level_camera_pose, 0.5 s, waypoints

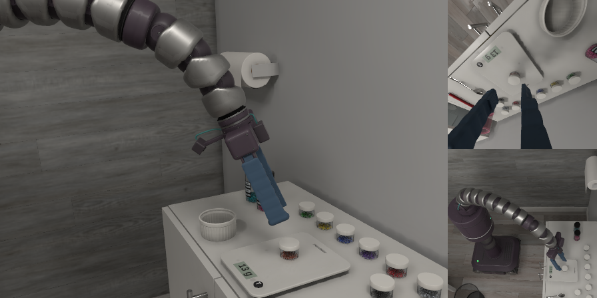R 92 337 774, 40 92 -3, 7 0 100, 62. Camera 459, -1 27 96, 100 5 0
R523584444540592497507500600062

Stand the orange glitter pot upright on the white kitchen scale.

R521578443539592497506500600062
